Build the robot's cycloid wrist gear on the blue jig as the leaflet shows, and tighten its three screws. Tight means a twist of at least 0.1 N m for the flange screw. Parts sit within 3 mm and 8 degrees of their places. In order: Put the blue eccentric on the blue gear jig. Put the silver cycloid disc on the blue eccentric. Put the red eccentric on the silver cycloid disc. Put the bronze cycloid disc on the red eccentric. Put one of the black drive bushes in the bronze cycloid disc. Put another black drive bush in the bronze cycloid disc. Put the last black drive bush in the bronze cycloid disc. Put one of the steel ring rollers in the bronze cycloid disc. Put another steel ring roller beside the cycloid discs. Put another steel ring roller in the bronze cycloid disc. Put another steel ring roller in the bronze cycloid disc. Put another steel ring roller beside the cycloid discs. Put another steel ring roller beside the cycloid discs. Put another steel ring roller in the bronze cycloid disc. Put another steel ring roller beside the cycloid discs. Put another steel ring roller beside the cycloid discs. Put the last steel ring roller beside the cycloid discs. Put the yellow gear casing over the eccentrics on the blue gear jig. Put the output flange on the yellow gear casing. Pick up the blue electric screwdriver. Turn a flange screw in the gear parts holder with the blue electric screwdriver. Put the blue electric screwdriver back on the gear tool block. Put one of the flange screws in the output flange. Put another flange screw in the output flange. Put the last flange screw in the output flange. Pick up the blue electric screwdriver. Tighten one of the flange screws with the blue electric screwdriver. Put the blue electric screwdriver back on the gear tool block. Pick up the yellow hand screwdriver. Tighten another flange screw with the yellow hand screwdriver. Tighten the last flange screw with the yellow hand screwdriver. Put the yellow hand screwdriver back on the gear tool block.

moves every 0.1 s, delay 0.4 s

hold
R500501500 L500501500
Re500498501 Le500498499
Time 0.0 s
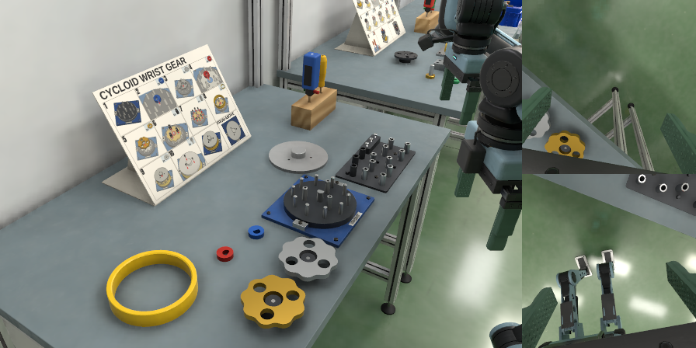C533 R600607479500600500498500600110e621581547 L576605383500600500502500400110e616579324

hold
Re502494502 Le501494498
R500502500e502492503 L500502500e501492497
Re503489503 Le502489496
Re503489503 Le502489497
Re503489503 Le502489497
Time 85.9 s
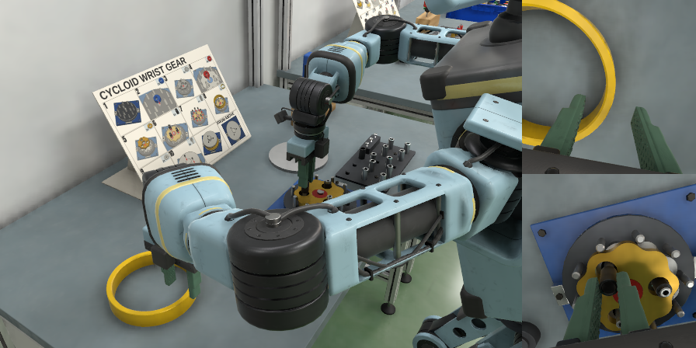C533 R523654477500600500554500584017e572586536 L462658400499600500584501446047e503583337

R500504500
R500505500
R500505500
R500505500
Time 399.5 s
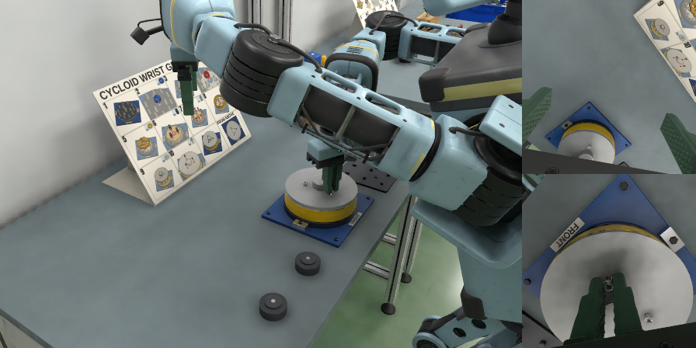C533 R536652469500600500412500453010e572584536 L461599472500600500492500600109e498558406

R500502500
hold
R501501500
hold
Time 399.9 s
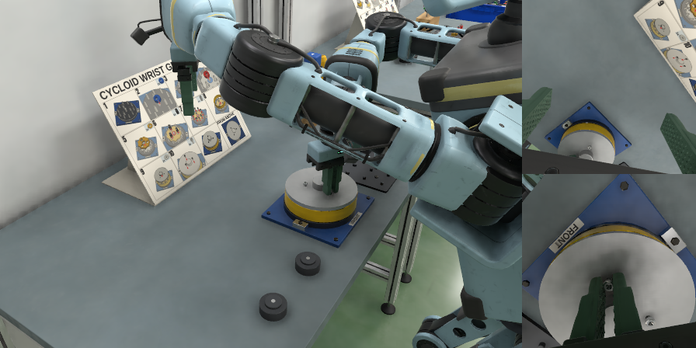C533 R536654469500600500412500453010e572585536 L461599472500600500492500600109e498558406

hold
R501500500500501500540
R501500500500501500540
R501500500500500499540
R500500501500500500540
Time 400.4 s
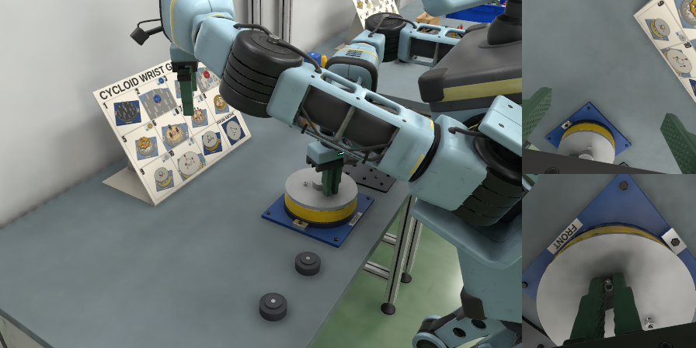C533 R536654469500600500412500453010e572585536 L461599472500600500492500600109e498558406

R500500500500500500528
hold
hold
hold
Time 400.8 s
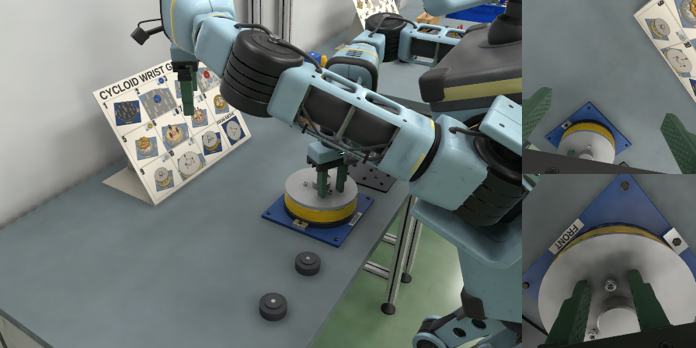C533 R537654469500600500411500454053e572585536 L461599472500600500492500600109e498558406

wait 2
R500494500
R500484500
R499474505500499500500
R499466514500498500500
R498466526500497500500
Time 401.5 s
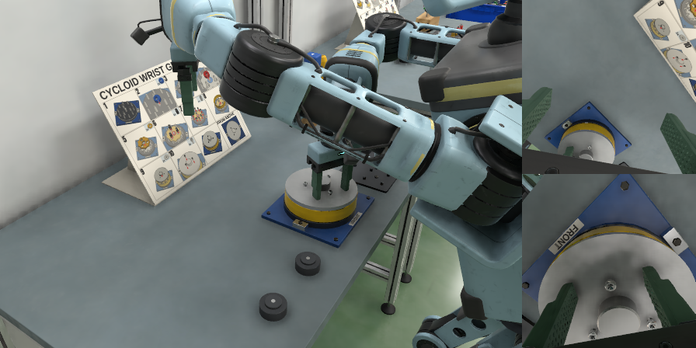C533 R537654469500600500411500454066e572584536 L461599472500600500492500600109e498558406

R499475538500496500500
R500482545500494500500
R500484548500494500500
R499484548500494500500
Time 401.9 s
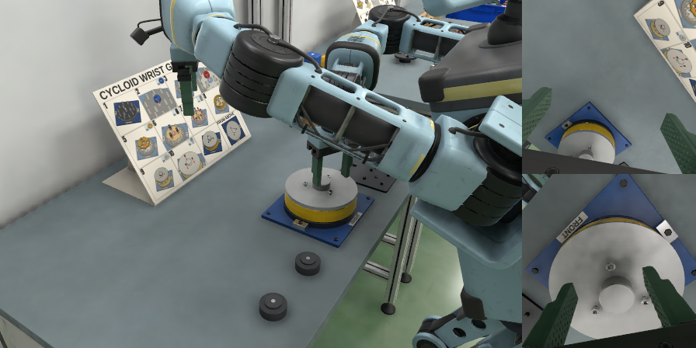C533 R536642473500600500412500452066e576577541 L461599472500600500492500600109e498558406

R499485549500494499500
R499485548500494499500
R499485548501494500500
R499484547501494500500e524492514
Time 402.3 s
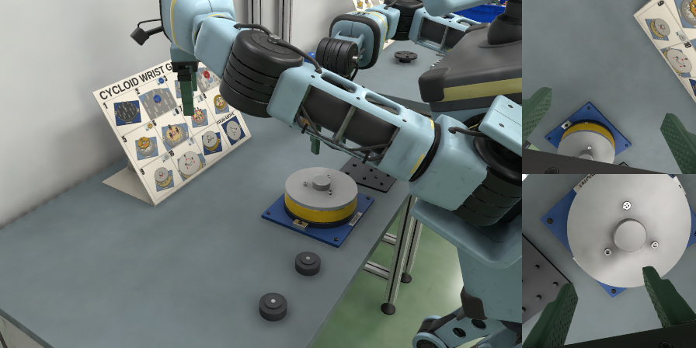C533 R536633493499600500417500445066e588575552 L461599472500600500492500600109e498558406

R500484546500494500500
R500484546500495500500
R499481546501495500500
R499483546501494500500
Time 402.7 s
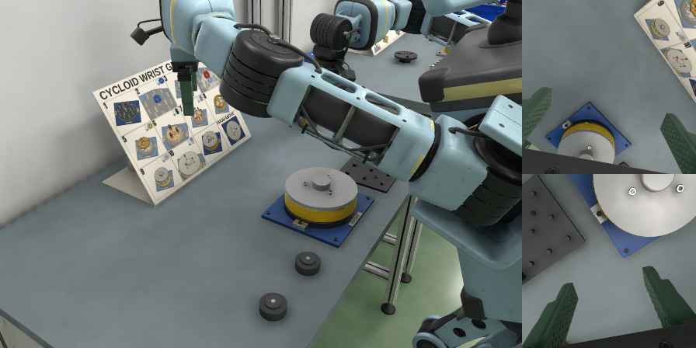C533 R535627513500600500422500437066e599573560 L461599472500600500492500600109e498559406

R499484547500494500500
R500484548500494500500
R501484548501494500500
R502486548501494500500
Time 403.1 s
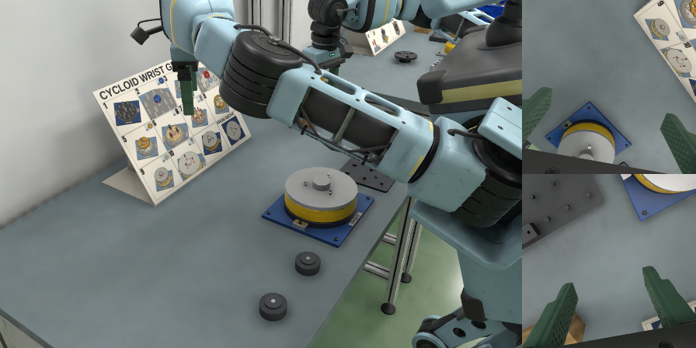C533 R535619533500600500428500431066e606571564 L461599472500600500492500600109e498559406

R501490548501494500500
R500493549501494501500e503496500
R500497549501494501500
R501498549501494501500
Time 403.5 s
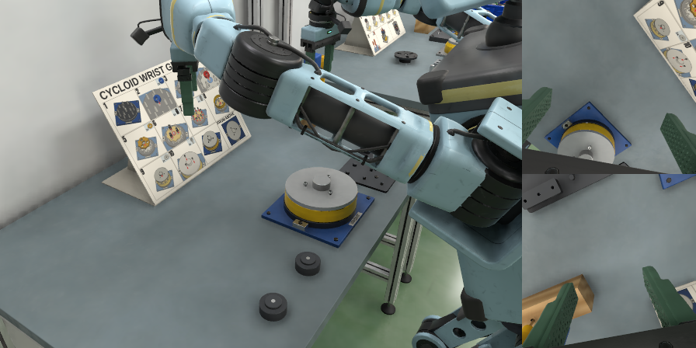C533 R535612554500600500434500425066e610571565 L461599472500600500492500600109e498559406

R501500549501493501500
R501499543501494501500
R501500531501496500500
R500501519501497500500
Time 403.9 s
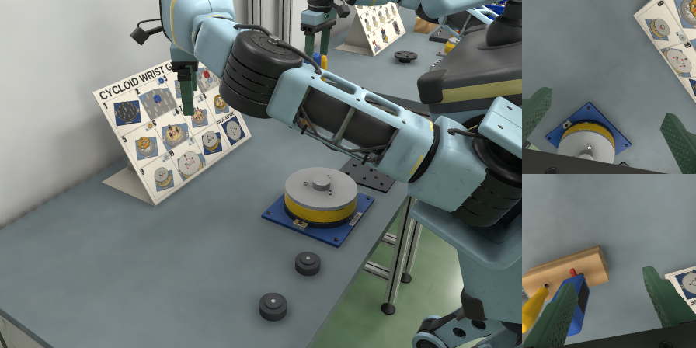C533 R535609576499600500441500419066e610570565 L461599472500600500492500600109e498559406

R499504510
R499507505
R499511503
R499516502
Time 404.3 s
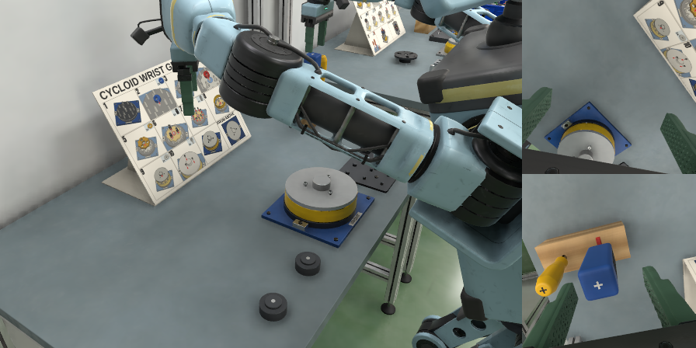C533 R536609592498600501448500415066e606570563 L461599472500600500492500600109e498559406

R499523501
R500526501
R500528500
R499526500
